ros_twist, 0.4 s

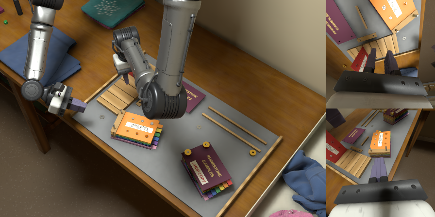R 304 27 949, -63 68 -37, 74 68 0, 0. L 118 61 1002, 4 8 -100, 95 -32 1, 24. Base. Camera 651 893 2185, -37 -45 -81, -78 63 0

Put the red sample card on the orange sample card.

right_twist: {linear: {x: 0.000, y: 0.000, z: 0.000}, angular: {x: 0.00, y: 0.00, z: 0.00}}
right_gripper: {position: 0.000}
left_twist: {linear: {x: -0.159, y: -0.164, z: 0.059}, angular: {x: 0.06, y: -0.08, z: 0.99}}
left_gripper: {position: 0.024}
cmd_vel: {linear: {x: 0.000, y: 0.000}, angular: {z: 0.000}}
